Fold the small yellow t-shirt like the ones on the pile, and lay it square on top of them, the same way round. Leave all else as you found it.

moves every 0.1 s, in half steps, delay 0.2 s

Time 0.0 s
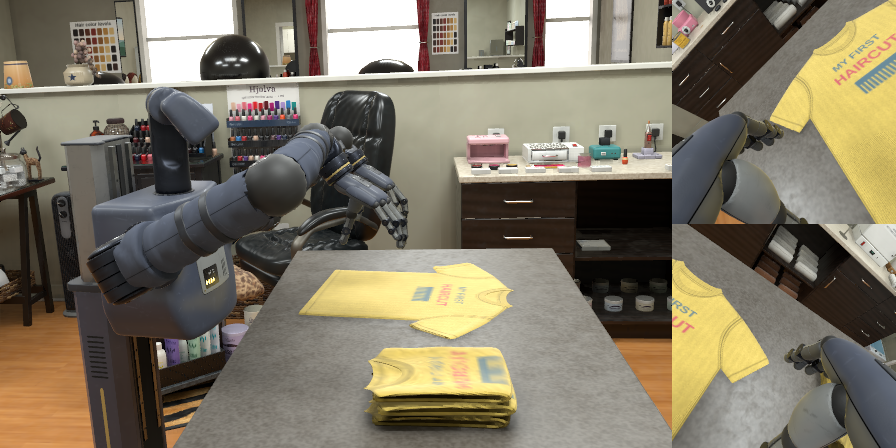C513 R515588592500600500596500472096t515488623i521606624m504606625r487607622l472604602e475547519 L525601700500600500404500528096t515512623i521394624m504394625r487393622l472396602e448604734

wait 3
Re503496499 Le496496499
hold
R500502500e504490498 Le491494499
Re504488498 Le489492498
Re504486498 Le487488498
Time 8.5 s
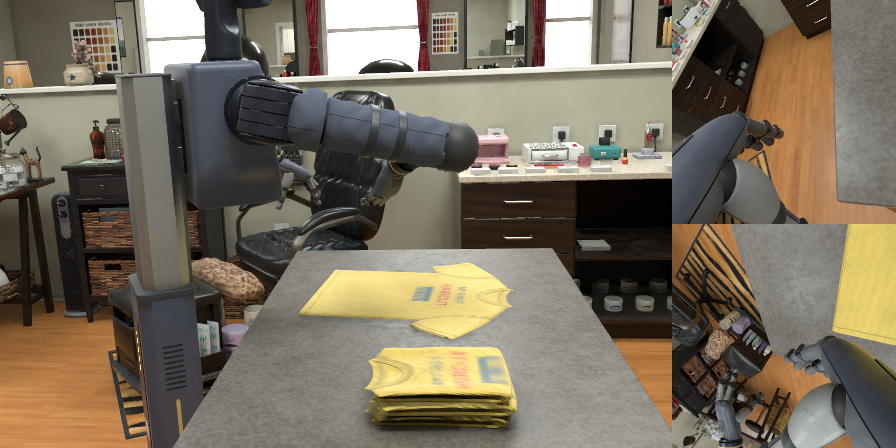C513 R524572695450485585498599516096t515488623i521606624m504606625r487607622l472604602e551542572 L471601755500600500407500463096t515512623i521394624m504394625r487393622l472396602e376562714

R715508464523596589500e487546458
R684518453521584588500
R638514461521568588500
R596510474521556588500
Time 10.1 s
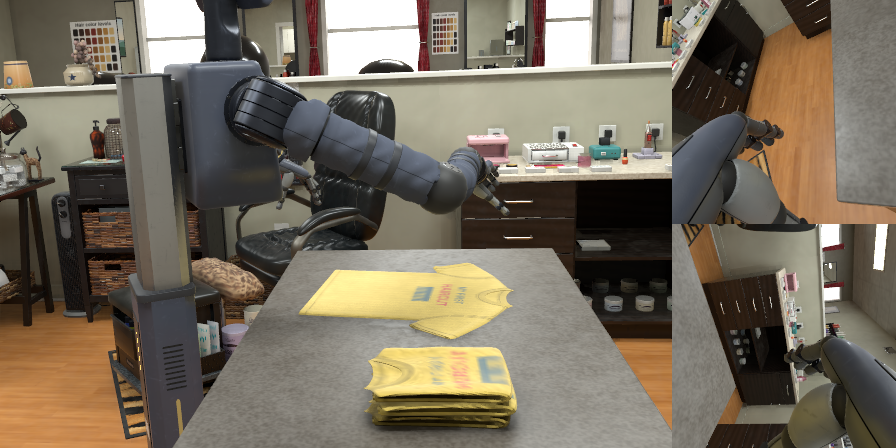C513 R596592680563573525490475596096t515488623i521606624m504606625r487607622l472604602e545560568 L471601755500600500407500463096t515512623i521394624m504394625r487393622l472396602e376562714

R498556434485526555500e495510489
R491548441487520549500e497510491
R487538451490516544500e497508491
R483530460492512538500e497506493
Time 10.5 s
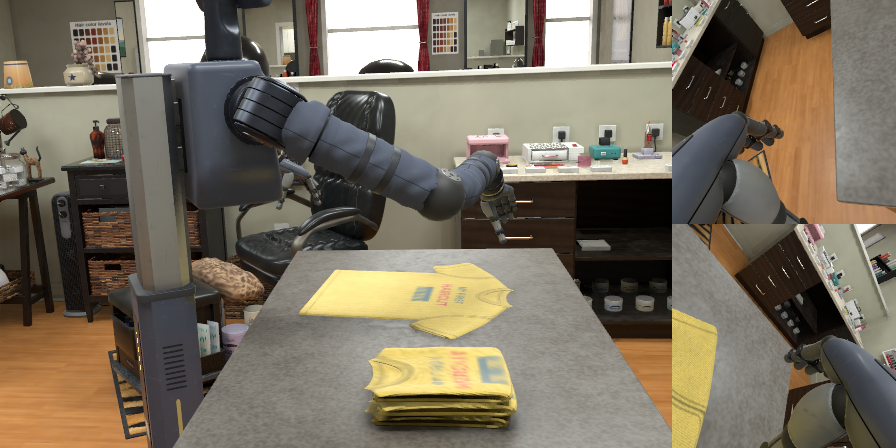C513 R595606665530595508519486597096t515488623i521606624m504606625r487607622l472604602e544562566 L471601755500600500407500463096t515512623i521394624m504394625r487393622l472396602e376562714

R485520468493510529500
R487514477496506521500
R491508485497504515500
R496504492499502509500
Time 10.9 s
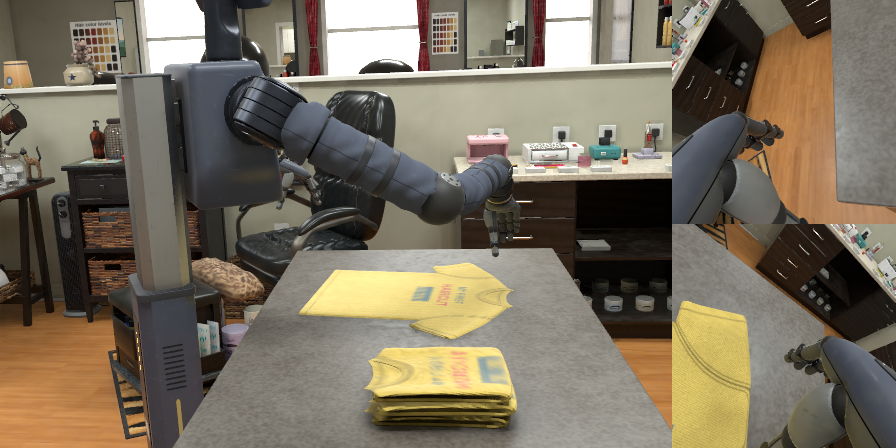C513 R591612657505600501529498596096t515488623i521606624m504606625r487607622l472604602e543564564 L471601755500600500407500463096t515512623i521394624m504394625r487393622l472396602e376562714

hold
hold
R499500502t500501500i500499500m500498500r500498500l500499501 L505500489500508500500t500499500i500501500m500502500r500502500l500501501
R499502502t500510501i500490501m500490500r500490500l500493504 L509500479500518500500t500490501i500510501m500510500r500510500l500507504
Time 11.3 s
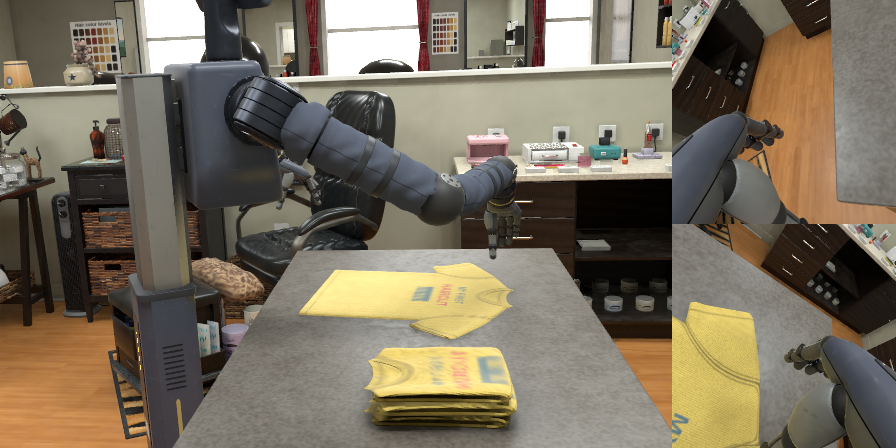C513 R589613655500600500530500595096t515488623i521606624m504606625r487607622l472604602e543564564 L471601755500600500407500463096t515512623i521394624m504394625r487393622l472396602e376562714

R500504500t500512501i500487501m500488500r500488500l500492504 L512500474500522500500t500487501i500514501m500512500r500512500l500508504
R501506498t500514501i500487501m500488500r500488500l501492504 L514500471500524500500t500486501i500513501m500512500r500512500l501508504
R500506500t500512500i500489500m500488500r500488500l501492503 L514500468500526500500t500488500i500511500m500512500r500512500l501508503
R499506502t500505500i500498500m500499500r500494500 L512500467500526500500t500495500i500502500m500501500r500507500l500507503
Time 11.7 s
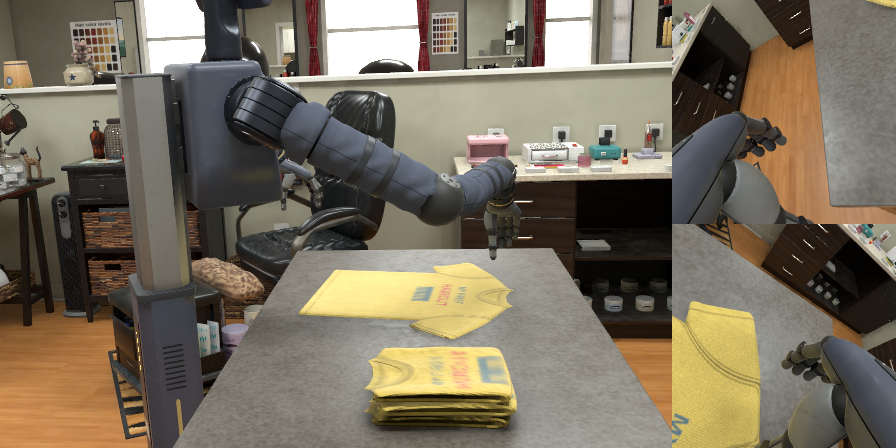C513 R589613655500600500530500595081t515499624i521594625m504595625r488596622l472597606e543564564 L473601751500600500403500475080t515501624i521407625m504405625r487404622l472403606e376561715

Rt500516500i500492500m500496500r500495500l500493502 L512500467500528500500t501484500i500508500m500504500r500505500l500507502
R500504500t500502500i500499500m500499500 L513500466500530500500t500498500i500501500m500501500
R500506500t501513499i500493500m500494500 L513502466498530499500t500487499i500507500m500506500r500502500l500502500
R498508499t500495500i500501500m500497500 L514504464498532499500t499505500i500499500m500503500
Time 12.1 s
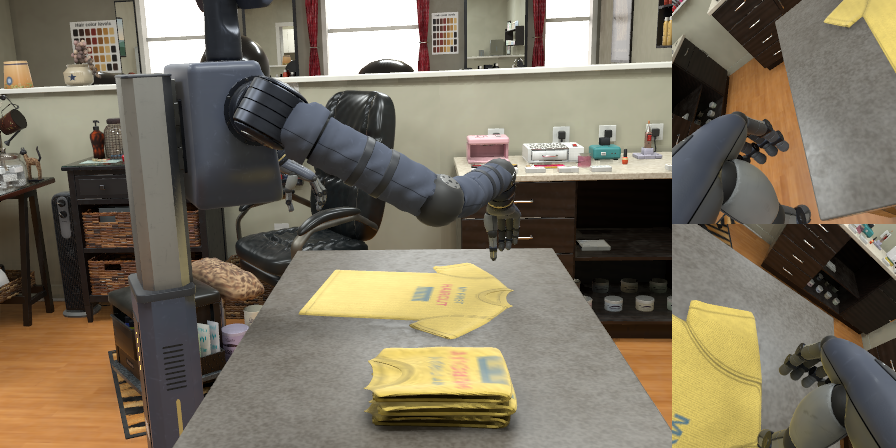C513 R589614656500600500530500595058t515513625i521584626m504588625r488586622l473588609e543565564 L476601744500600500400500495057t516486625i521416626m504412625r488414622l473413610e377559717

R499506497i500501500 L514504464500534500500
R499504497t499493500 L514504461500534500500
R501506498 L515504459500534500500
R500506500 L519504457500534500500e520480528
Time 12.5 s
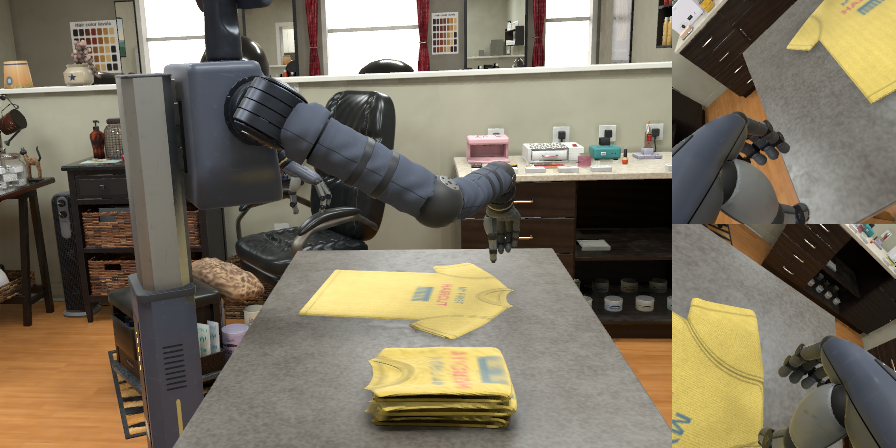C513 R589616656500600500530500595058t515512625i521584626m504585625r488585622l473587610e542565564 L478602737500600500401500516057t515488625i521417626m504415625r488415622l472413609e379557721

R500506500500498500500 L519506457498536499500
R500506500 L517506456498536499500
R500506500 L517506456500536500500
R500504500 L515506455500538500500
